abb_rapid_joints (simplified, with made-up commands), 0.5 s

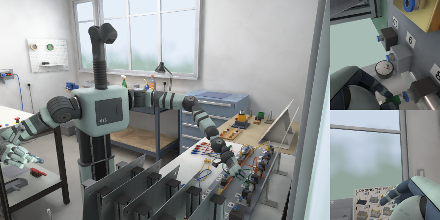R joints 147 124 58 120 36 -10 -54, 446 -388 320, 57 72 -41, 81 -38 46, 17, tips 13 19 105, 13 60 105, 5 37 62, -8 34 55. L joints 88 44 57 67 -3 9 -133, 710 329 86, 65 41 -63, -58 81 -7, 1, tips 12 -30 104, 13 -50 105, 6 -38 53, -9 -37 47. Torso joints 792. Base. Camera 1168 -483 632, -75 61 -25, 63 78 -1
T_ROB_R: MoveAbsJ [147.0,124.4,57.9,120.4,36.5,-10.1,-53.6], v10, fine, tool0;
T_ROB_R: g_MoveTo 16.7;
T_ROB_R: Set_thumb [12.7,18.8,104.9];
T_ROB_R: Set_index [12.6,59.5,105.4];
T_ROB_R: Set_middle [5.1,36.7,62.1];
T_ROB_R: Set_ring [-8.1,34.0,55.3];
T_ROB_L: MoveAbsJ [87.6,44.3,57.0,67.3,-2.5,9.0,-132.7], v10, fine, tool0;
T_ROB_L: g_MoveTo 1.0;
T_ROB_L: Set_thumb [12.3,-30.1,103.6];
T_ROB_L: Set_index [13.2,-49.5,104.8];
T_ROB_L: Set_middle [5.8,-37.9,53.0];
T_ROB_L: Set_ring [-8.8,-36.5,46.8];
Set_torso [792.0];
Set_base [0.0,0.0,0.0];

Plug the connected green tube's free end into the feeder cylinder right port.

T_ROB_R: MoveAbsJ [147.1,124.0,57.5,120.3,36.3,-9.9,-53.5], v10, fine, tool0;
T_ROB_R: g_MoveTo 16.6;
T_ROB_R: Set_thumb [12.4,19.2,104.5];
T_ROB_R: Set_index [12.7,59.5,105.1];
T_ROB_R: Set_middle [5.1,36.0,61.9];
T_ROB_R: Set_ring [-8.1,34.2,54.5];
T_ROB_L: MoveAbsJ [85.8,44.0,56.8,65.8,-4.1,8.1,-132.3], v30, fine, tool0;
T_ROB_L: g_MoveTo 0.0;
T_ROB_L: Set_thumb [20.0,-56.1,91.6];
T_ROB_L: Set_index [19.1,-23.6,90.9];
T_ROB_L: Set_middle [5.7,-37.9,53.2];
T_ROB_L: Set_ring [-8.8,-36.1,47.2];
Set_base [0.0,-0.1,0.0];
